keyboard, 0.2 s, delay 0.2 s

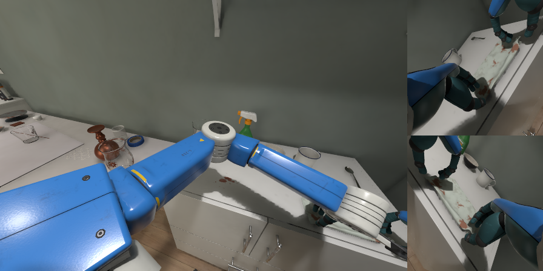R 546 468 152, 0 100 0, 3 0 100, 28, tips 15 25 124, 21 68 125, 4 68 125. L 376 469 214, 0 100 0, -61 0 -80, 28, tips 16 -25 124, 21 -68 126, 4 -69 125. Base. Head 33 35. Camera 611, 0 57 82, 100 0 0

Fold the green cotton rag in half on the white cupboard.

R> f10 L> a1 f10 w1 x1
